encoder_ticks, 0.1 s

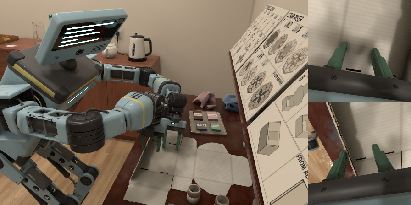R joints 133 22 -97 95 98 -86 -16, 524 -67 72, -1 0 -100, 100 -3 -1, 51. L joints 118 25 -88 81 -81 68 -39, 591 38 18, -1 -42 -91, -100 3 0, 50. Torso joints 280. Base. Camera 697 -872 669, -18 88 -43, 97 22 4
3567,2300,945,3124,3163,1074,1861,51,3390,2330,1050,2968,1129,2823,1605,50,280,0,0,2048

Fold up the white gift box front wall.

3566,2299,943,3124,3159,1076,1862,50,3388,2329,1047,2967,1127,2823,1603,50,279,0,0,2048
